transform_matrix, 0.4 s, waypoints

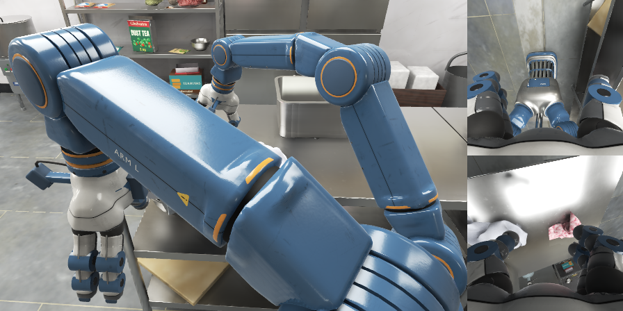R 440 -601 210, 27 -21 -94, 93 -19 31, 71, tips 0 -48 116, 15 46 117, -15 46 117. L 487 -71 322, 0 0 -100, 0 -100 0, 115, tips 0 72 116, 15 -71 117, -15 -71 117. Camera 316 199 635, 7 -82 -56, -100 -7 -2
right matrix: 0.245 0.932 0.266 0.440 0.958 -0.191 -0.214 -0.601 -0.148 0.307 -0.940 0.210; gripper: 0.071; thumb: 0.000 -0.048 0.116; index: 0.015 0.046 0.117; middle: -0.015 0.046 0.117
left matrix: 1.000 -0.001 0.000 0.487 -0.001 -1.000 0.000 -0.071 0.000 0.000 -1.000 0.322; gripper: 0.115; thumb: 0.000 0.072 0.116; index: 0.015 -0.071 0.117; middle: -0.015 -0.071 0.117

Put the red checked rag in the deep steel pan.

right matrix: 0.764 0.544 0.345 0.470 0.642 -0.694 -0.327 -0.648 0.061 0.472 -0.880 0.190; gripper: 0.075; thumb: 0.000 -0.049 0.115; index: 0.015 0.048 0.117; middle: -0.015 0.048 0.117
